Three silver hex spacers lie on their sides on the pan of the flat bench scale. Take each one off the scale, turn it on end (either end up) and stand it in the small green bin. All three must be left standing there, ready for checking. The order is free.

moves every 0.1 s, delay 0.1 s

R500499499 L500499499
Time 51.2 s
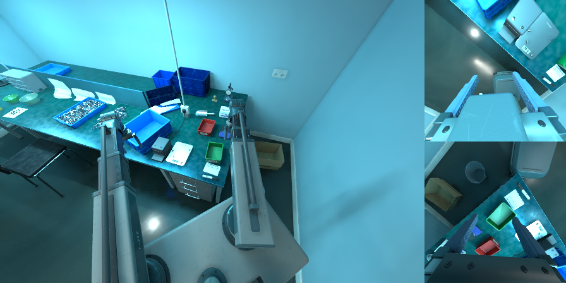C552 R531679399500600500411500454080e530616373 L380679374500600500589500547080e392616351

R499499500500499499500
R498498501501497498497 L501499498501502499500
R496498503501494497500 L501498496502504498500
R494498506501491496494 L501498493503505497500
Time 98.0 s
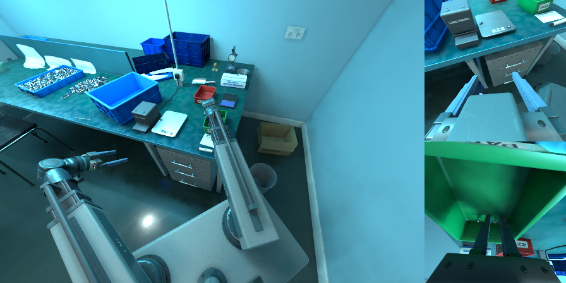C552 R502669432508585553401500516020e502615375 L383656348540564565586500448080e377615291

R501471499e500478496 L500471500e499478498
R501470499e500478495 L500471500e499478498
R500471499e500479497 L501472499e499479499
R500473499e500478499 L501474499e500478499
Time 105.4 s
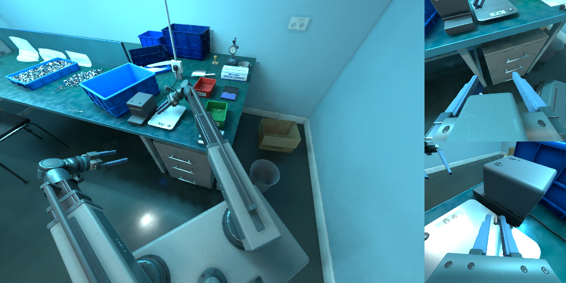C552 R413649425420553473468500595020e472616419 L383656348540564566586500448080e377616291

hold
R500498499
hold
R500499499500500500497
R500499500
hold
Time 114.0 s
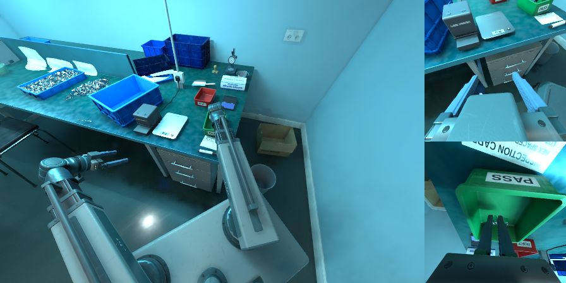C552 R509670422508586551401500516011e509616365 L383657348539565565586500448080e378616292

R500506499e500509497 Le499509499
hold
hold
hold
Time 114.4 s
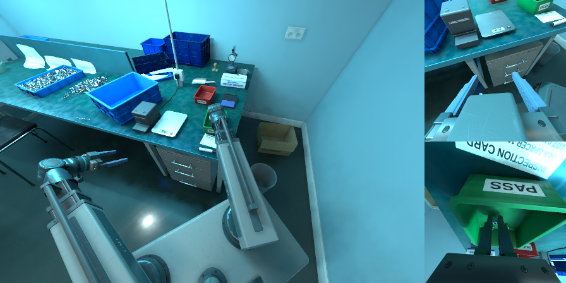C552 R509669422508585552401500516011e508616365 L383656348540564565586500448080e377616291

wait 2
R501500500 L500500499
R501501500 L500501499
hold
R500499499
hold
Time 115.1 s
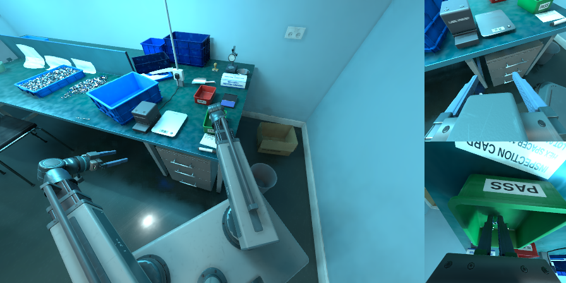C552 R509669422508585552401500516011e509616365 L383656348540564565586500448080e377616291

hold
R500499499500500500507
hold
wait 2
R500499499500500500508
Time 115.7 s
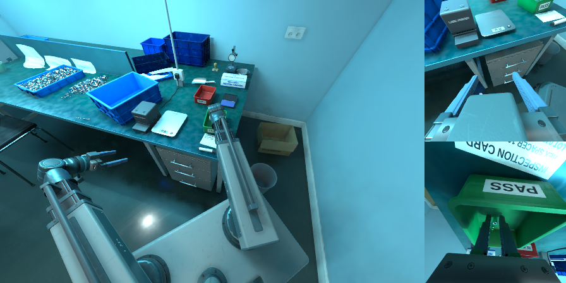C552 R509669422508585552401500516018e508616365 L383656348540564565586500448080e377616291

hold
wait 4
R501498500 L501498500
R501495500e501496500 L501495500e500496500
R501489499e501490500 L500489499e500490500
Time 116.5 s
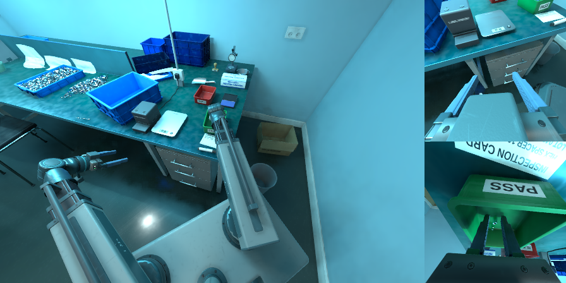C552 R509669422508585552401500516026e508616365 L383656348540564566586500448080e377616291

R500483499e501484500 L500483499e500484500
R500478499e500481499 L500478499e500481500
R500475499e500479498 L501474499e500479499
R500470499e500478496 L501470499e499478498
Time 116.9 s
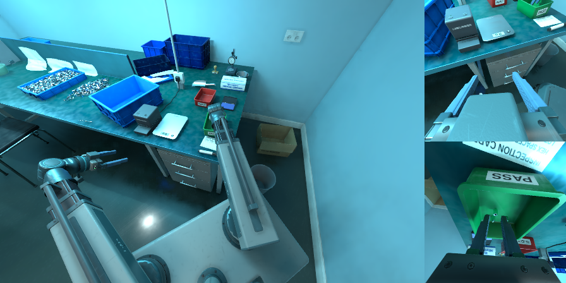C552 R509669422508585553401500516026e508616364 L383656348540564566586500448080e377616291

R500471500e500479496 L500472499e499479498
R500472500e501479498 L500473500e499479499
R501473500e501479499 L501474500e500479500
R501472499e501479498 L501473499e500479499
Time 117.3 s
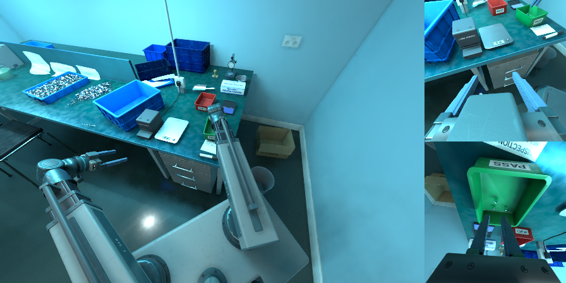C552 R509669422508584554401500516026e508616364 L383655348540563566586500448080e377616291

R500473499e501478499 L500473499e500478499
R500473499e500478499 L500474499e500478500
R500472499e501478499 L501474500e500478500
R501473499e501478499 L501474500e500478500
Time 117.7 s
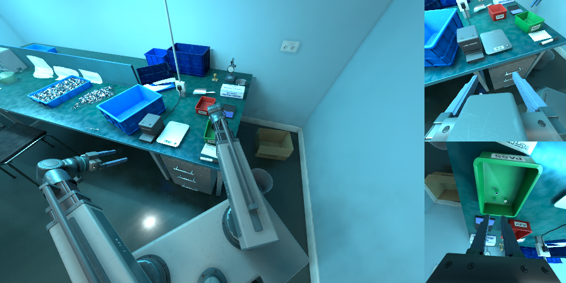C552 R509668422508584554401500516026e508616364 L383655348540563567586500448080e377616291

R501473499e501478500 L500474499e500478500
R500473500e501478500 L500474499e500478499
R500473499e500478499 L501473499e500478499
R500473499e501478499 L501474499e500478500
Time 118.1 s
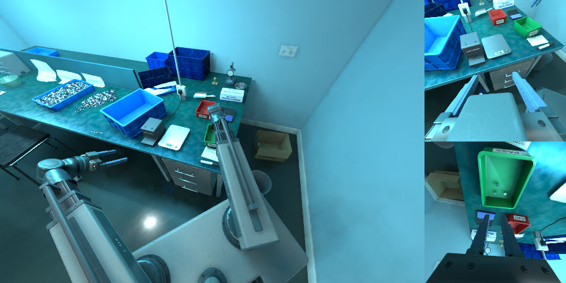C552 R509669422508584554401500516026e508616364 L383655348540563567586500448080e377616291

R501473499e501478500 L500474499e500478500
R501475500e501478501 L500476499e500478501
R500480499e501479504 L501481499e501479502
R500486499e501486503 L501487500e501486502
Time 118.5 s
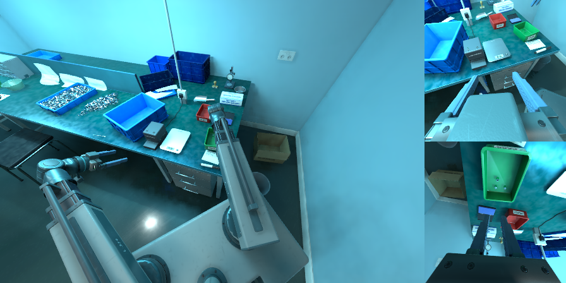C552 R509669422508585553401500516026e508616365 L383656348540564566586500448080e377616291

hold
L500498499
hold
hold
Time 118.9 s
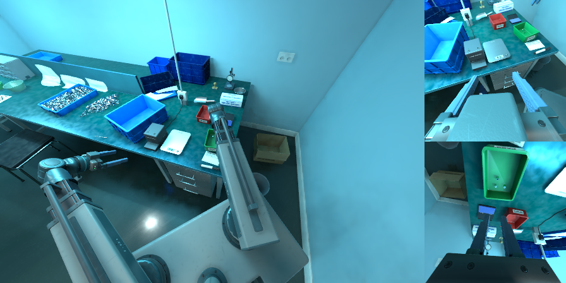C552 R509669422508585552401500516026e508616365 L383656348540564566586500448080e377616291

R501498496500500500512
R501498492500500500529
R503498486
R505499481500500500540
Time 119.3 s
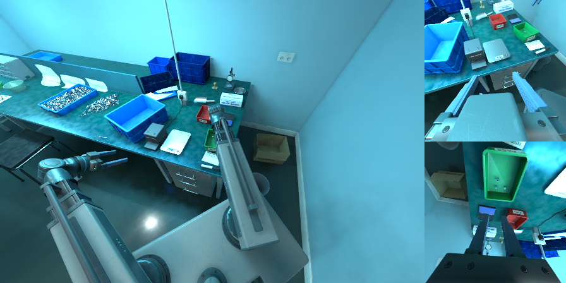C552 R509669419508585553401500516043e509616361 L383656348540564566586500448080e377616291

R505499479500500501530
R504498479500500501523
R503498484500500500500
R501499490
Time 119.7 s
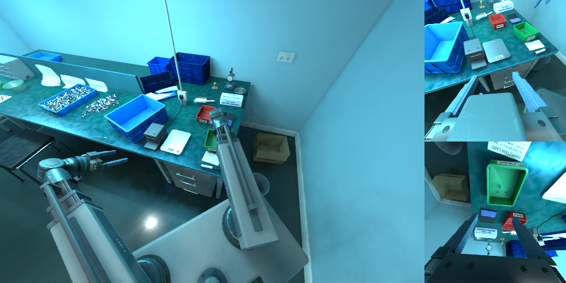C552 R511669411508585553401499516080e511616353 L383656348540564566586500448080e377616291

R501500495
hold
R500499499
R500499499
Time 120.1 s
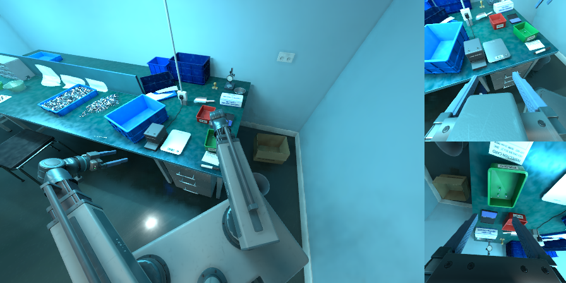C552 R511669410508585552401499516080e511616352 L383656348540564565586500448080e377616291

hold
hold
hold
hold
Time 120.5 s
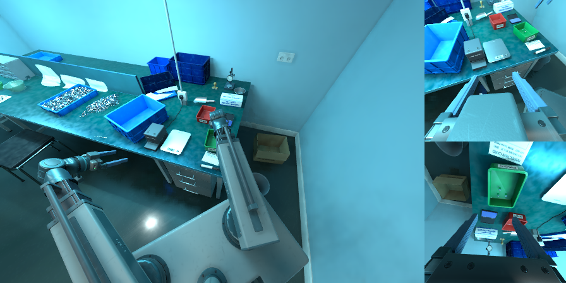C552 R511669410508585552401499516080e511616352 L383656348540564565586500448080e377616291

hold
hold
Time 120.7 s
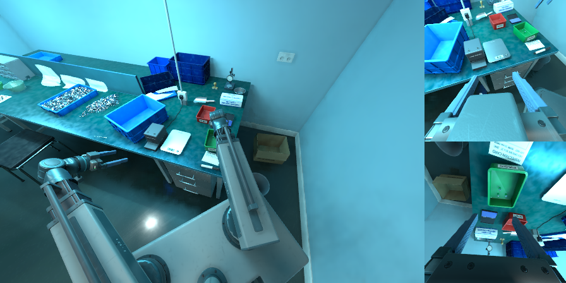C552 R511669410508585552401499516080e511616352 L383656348540564565586500448080e377616291

hold
hold
hold
hold
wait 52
done
